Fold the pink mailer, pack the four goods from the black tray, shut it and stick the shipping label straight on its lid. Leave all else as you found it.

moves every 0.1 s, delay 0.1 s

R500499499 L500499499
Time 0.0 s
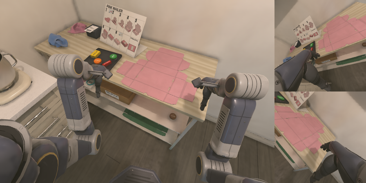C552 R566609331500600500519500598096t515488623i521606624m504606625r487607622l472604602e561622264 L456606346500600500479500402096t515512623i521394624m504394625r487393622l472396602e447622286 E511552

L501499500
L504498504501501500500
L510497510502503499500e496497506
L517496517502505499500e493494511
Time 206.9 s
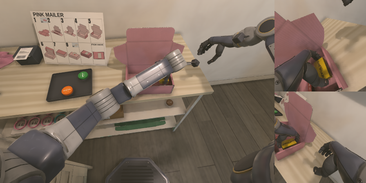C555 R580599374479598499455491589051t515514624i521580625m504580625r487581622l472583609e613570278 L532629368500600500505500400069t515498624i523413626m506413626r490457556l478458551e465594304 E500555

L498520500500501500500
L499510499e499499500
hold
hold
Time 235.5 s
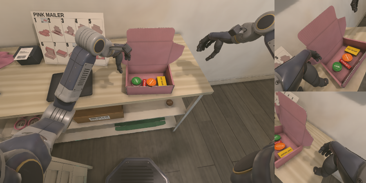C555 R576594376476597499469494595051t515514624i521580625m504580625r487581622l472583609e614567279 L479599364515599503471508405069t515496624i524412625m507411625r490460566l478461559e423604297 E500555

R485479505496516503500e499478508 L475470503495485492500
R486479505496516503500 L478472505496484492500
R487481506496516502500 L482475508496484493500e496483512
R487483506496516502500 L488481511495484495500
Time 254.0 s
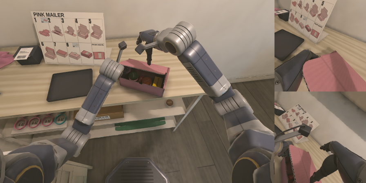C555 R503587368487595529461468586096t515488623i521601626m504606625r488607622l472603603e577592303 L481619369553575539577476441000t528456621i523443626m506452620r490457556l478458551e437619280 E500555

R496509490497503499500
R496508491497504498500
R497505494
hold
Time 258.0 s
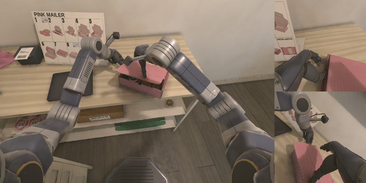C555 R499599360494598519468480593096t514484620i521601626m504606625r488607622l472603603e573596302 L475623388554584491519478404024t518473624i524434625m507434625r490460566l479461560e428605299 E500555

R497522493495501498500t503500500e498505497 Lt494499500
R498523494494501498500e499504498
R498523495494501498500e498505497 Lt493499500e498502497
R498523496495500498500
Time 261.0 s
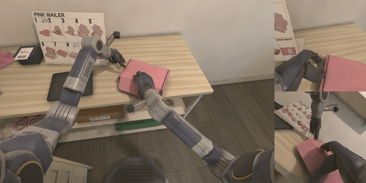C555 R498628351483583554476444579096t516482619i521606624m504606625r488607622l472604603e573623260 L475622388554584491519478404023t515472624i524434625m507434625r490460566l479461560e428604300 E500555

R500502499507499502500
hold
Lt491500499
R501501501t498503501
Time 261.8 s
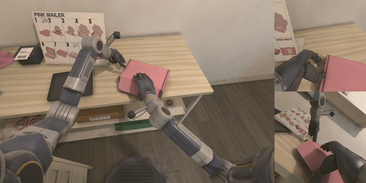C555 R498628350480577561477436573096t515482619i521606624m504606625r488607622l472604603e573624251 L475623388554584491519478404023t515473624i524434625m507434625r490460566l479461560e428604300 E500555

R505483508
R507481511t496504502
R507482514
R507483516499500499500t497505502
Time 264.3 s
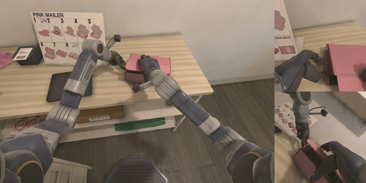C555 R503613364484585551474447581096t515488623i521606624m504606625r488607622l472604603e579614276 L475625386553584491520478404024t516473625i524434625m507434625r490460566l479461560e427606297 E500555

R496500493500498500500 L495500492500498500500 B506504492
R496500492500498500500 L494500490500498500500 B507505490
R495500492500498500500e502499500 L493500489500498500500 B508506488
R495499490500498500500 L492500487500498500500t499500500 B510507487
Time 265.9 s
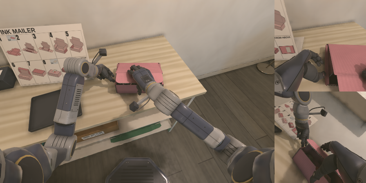C555 R493613346475584547460446574096t515488623i521606624m504606625r488607622l472604603e580617270 L461625362554584502536478409024t515473625i524434625m507434625r490460566l479461560e426620274 E500555

R495500488500497500500 L494500485499497500500 B511508485
R497500489500497500500 L495500485500497500500t501500500 B510507486
R497500489500497500500 L496500486500497500500 B509506487
R497499490500498500500 L496499488 B508505489
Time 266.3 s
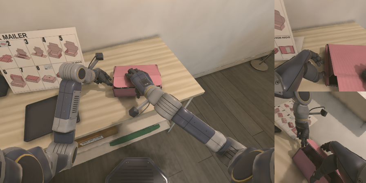C555 R491613341473584546457447572096t515488623i521606624m504606625r488607622l472604603e581617268 L459626356554584504541478411023t514473625i524434625m507434625r490460566l479461560e428623268 E500555

R498499492500498500500 L497499490500499500500 B507505490
R498500493 L498500492500498500500 B506504492
R499500495500499500500 L499500493 B504503494
R500500496 L499499495 B503502496
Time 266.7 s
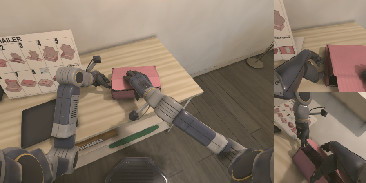C555 R490613338472584545455447571096t515488623i521606624m504606625r488607622l472604603e581617266 L457626352554584505543478413023t514472625i524434625m507434625r490460566l479461560e429624265 E500555

R501499497 L500499496t502500500
R500499498
hold
hold
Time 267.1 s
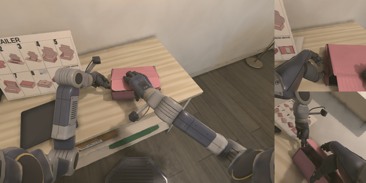C555 R490613337471585545455447571096t515488623i521606624m504606625r488607622l472604603e581618266 L457626351554584505543478413022t515472624i524434625m507434625r490460566l479461560e429624264 E500555

hold
L496486502503507501500t502506500i500497500m500496500
L493473505506514501500t502515499i500489500m500488500
L492470507508516501500t500513500
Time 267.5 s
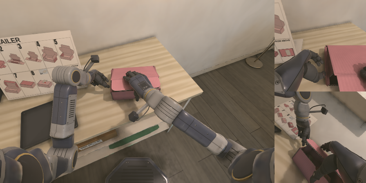C555 R489613337471585545455447571096t515488623i521606624m504606625r488607622l472604603e581618266 L455622352554584504537481409027t516474624i524432626m507433625r490460566l479461560e428624266 E500555

L494474508508516502500t499508500
L498480511508516502500t499502500
L502486516507516501500
L505491519507516501500t499499500
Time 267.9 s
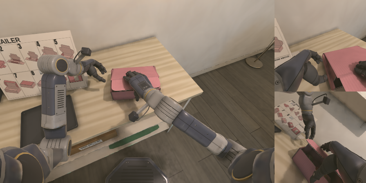C555 R490613337472584545455447571096t515488623i521606624m504606625r488607622l472604603e581618266 L454611358552586500510493401047t516485624i524423626m507423625r490460566l479461560e421618275 E500555

L506493520508516501500
L506495520508516501500
L506495520508516502500
L506495520508516502500
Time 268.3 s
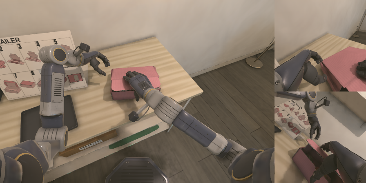C555 R490613337472585545455447571096t515488623i521606624m504606625r488607622l472604603e581618266 L456609366550587497488503401047t515484624i524423626m507423625r490460566l479461560e419615280 E500555

L506495521508515501500
L508496520508515501500
L510497519508516501500
L512498518508516501500
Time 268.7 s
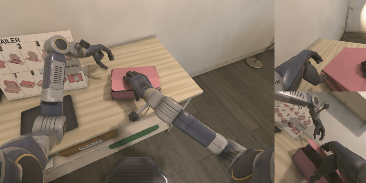C555 R490613337472585545455447571096t515488623i521606624m504606625r488607622l472604603e581618266 L459608375547588495465514407046t515484624i524423626m507423625r490460566l479461560e417609288 E500555

L514499516508516501500
L518500514508516502500
L521502513508515502500
R501500498498499498500 L524504510508515502500
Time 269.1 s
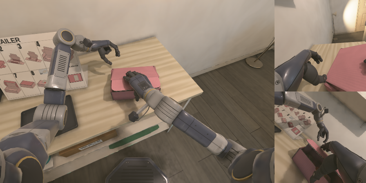C555 R490613337472585545455447571096t515488623i521606624m504606625r488607622l472604603e581618266 L466608383543590494443523421046t515484624i524423626m507423625r490460566l479461560e419602297 E500555

R502500497494498496500 L526504509508516501500
R503500496490497494500 L528504509508516501500
R503501496487496491500 L528505509508516502500
R503501496486495489500i500498501 L528506508508516502500
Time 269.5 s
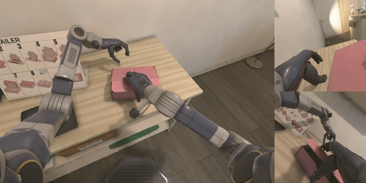C555 R491614336476591535449458575096t515488623i521607624m504606625r488607622l472604603e582615273 L477610388540591494425529441046t515484624i524423626m507423625r490460566l479461560e424596304 E500555

R503501497486494489500 L528506508507516501500
R502501498486494489500i500497501 L528510507507515501500
R502499499487494489500 L526515506507513501500
R501496501487493489500i500498501e495471533 L518523502505508501500
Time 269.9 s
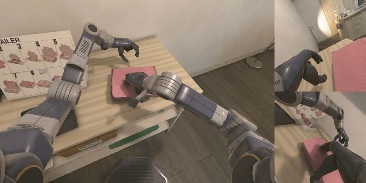C555 R492614334490599513437484576096t515488623i521606624m504606625r488607622l472604603e582604289 L490614391537593495413533463046t515484624i524423626m507423625r490460566l479461560e433588311 E500555

R500495503487493489500 L511529498
R498496507490494491500 L506530495
R496498511494496495500 L503526494500500500500
R495500514498498498500 L502518492
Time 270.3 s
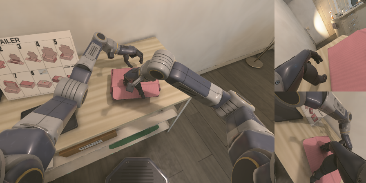C555 R492613336504600496429505570096t515488623i521604625m504606625r488607622l472604603e578593301 L494626391536593496411533468046t515484624i524423626m507423625r490460566l479461560e439587312 E500555

R494503516501499500500i500501500 L502511490
R494507513502500502500 L501504493
R495511509503500504500
R497515502505500505500i500501499 L500499498
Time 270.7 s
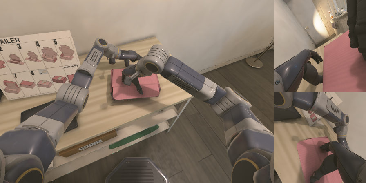C555 R490615342503600497428504569096t515488623i521604625m504606625r488607622l472604603e576592304 L495631389536593496411533469046t515484624i524423626m507423625r490460566l479461560e439591310 E500555

R498517496505500505500i500502499
R499511495503500503500i500503499
R499504497i500505498m501501500
R499501498i500504499
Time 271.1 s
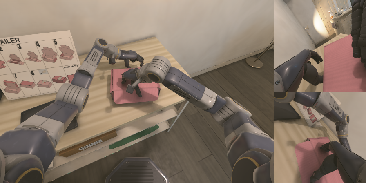C555 R489620343497600503428496569096t515488623i521604625m503606625r488607622l472604603e577598298 L495631389536593496411533469046t515484624i524423626m507423625r490460566l479461560e439591310 E500555

hold
R500502498501500501500
R501508497505500505500e509511485 L500499497
R502513496509500510500 L500499495e495501499
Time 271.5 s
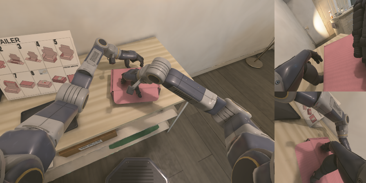C555 R489621342495600505428493569096t515488623i521606624m504607625r488607622l472604603e578599297 L495631389536593496411533469046t515484624i524423626m507423625r490460566l479461560e439591310 E500555

R503512495512500512500 L500499494
R504509494512500512500 L500498495
R504508494512500512500m501498500
R505508494513500513500m500499500
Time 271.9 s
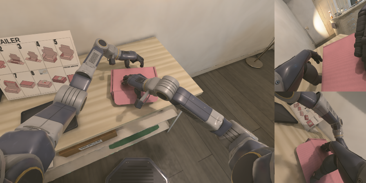C555 R489625341478595522432469566096t515487622i521606624m504607625r488607622l472604603e583610281 L495631387536593496411533469046t515484624i524423626m507423625r490460566l479461560e437593309 E500555

R505507493513500513500
R505506493513500513500t500502501
R505506494513500513500 L500500498
R505506496511500511500t500503501 L500500498
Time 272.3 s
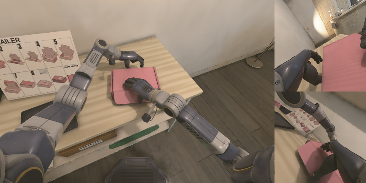C555 R491627339461584538440445558096t516486622i521606624m504606625r488607622l472604603e585618259 L495631387536593496411533469046t515484624i524423626m507423625r490460566l479461560e437593309 E500555

R503501499507500507500 L500500498
R501494501 L500499496t502500500
R500486505t497504501
R499480510t496505501 L500499495
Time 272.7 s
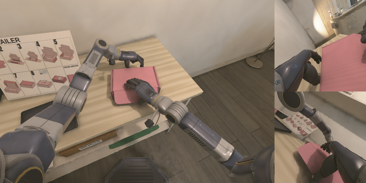C555 R491626339454577545445436554096t519484622i521606624m504606625r488607622l472604603e587617252 L495631387536593496411533469046t512483624i524423626m507423625r490460566l479461560e436593309 E500555

R499478514t494508502 Lt505501501
R499478517500500499500
R497480519498500497500t493509502 Lt507501501
R496484521497500495500t494509502 Lt508500500
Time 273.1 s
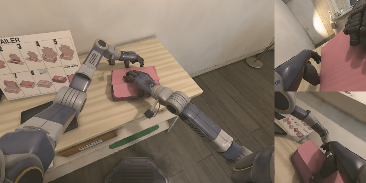C555 R491617345456578543444438555096t517485622i521606624m504606625r488607622l472604603e586616260 L495631386536593495411533469047t511484624i524423626m507423625r490460566l479461560e436594308 E500555

R496489522496499494500t495509502 Lt508500500
R495493522495500495500
R497496515497500497500t497507502 Lt507500500
hold
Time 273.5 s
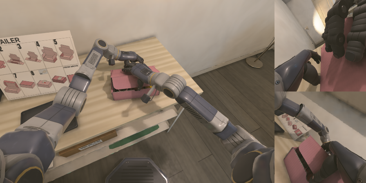C555 R489614353462585536439447560096t517483621i521606624m504606625r488607622l472604603e585611276 L495631386536593496411533469047t512485624i524423626m507423625r490460566l479461560e436594308 E500555

R500498502t494513504 Lt509499500
Rt493515504
Rt493517504 Lt510499501
R500499502t493518504
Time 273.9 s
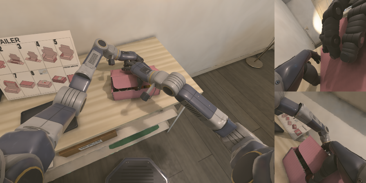C555 R489614353462585536439448560096t517482621i521606624m504606625r488607622l472604603e585610278 L495631386536593496411533469047t513485624i524423626m507423625r490460566l479461560e436594308 E500555

R500501504498497496500t493519505 Lt511499501
R499504508494495491500t493520505
R498505509491495489500t493520505 L502500497t511499500
R497505507490497488500t491521505 Lt511499500
